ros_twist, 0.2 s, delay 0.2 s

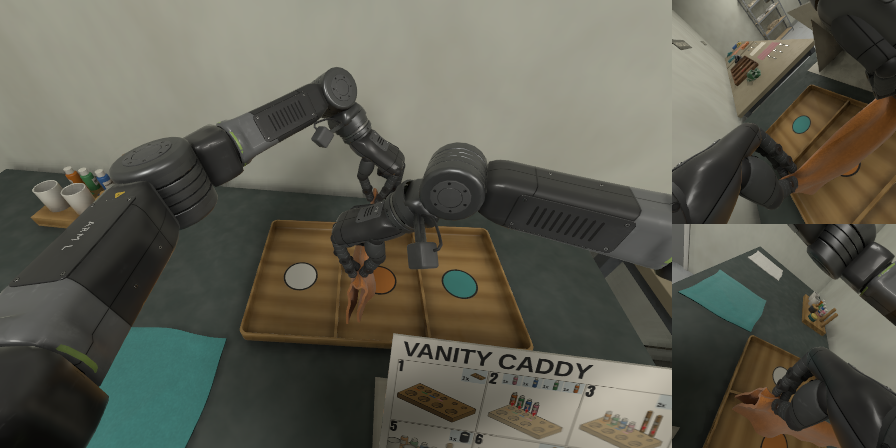R 389 70 188, 0 2 -100, 6 100 2, 0, tips 15 32 124, 22 47 125, 6 45 125, -10 43 56, -22 42 51. L 580 57 188, -1 -2 -100, 7 100 -2, 2, tips 16 -29 124, 23 -45 124, 7 -46 125, -10 -43 56, -22 -42 51. Base. Head 14 43. Camera 90 22 595, 68 18 -71, 25 -97 -1

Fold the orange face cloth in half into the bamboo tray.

right_twist: {linear: {x: 0.002, y: -0.003, z: 0.000}, angular: {x: 0.00, y: 0.00, z: 0.00}}
right_gripper: {position: 0.000}
right_thumb: {thumb_x: 0.000, thumb_y: 0.000, thumb_z: 0.000}
right_index: {index_x: 0.000, index_y: 0.000, index_z: 0.000}
right_middle: {middle_x: 0.000, middle_y: 0.000, middle_z: 0.000}
right_ring: {ring_x: 0.000, ring_y: 0.000, ring_z: 0.000}
right_little: {little_x: 0.000, little_y: 0.000, little_z: 0.000}
left_twist: {linear: {x: 0.002, y: -0.003, z: -0.001}, angular: {x: 0.00, y: 0.00, z: 0.00}}
left_gripper: {position: 0.000}
left_thumb: {thumb_x: 0.000, thumb_y: 0.000, thumb_z: 0.000}
left_index: {index_x: 0.000, index_y: 0.000, index_z: 0.000}
left_middle: {middle_x: 0.000, middle_y: 0.000, middle_z: 0.000}
left_ring: {ring_x: 0.000, ring_y: 0.000, ring_z: 0.000}
left_little: {little_x: 0.000, little_y: 0.000, little_z: 0.000}
cmd_vel: {linear: {x: 0.000, y: 0.000}, angular: {z: 0.00}}
head: {pan: 0.00, tilt: 0.00}
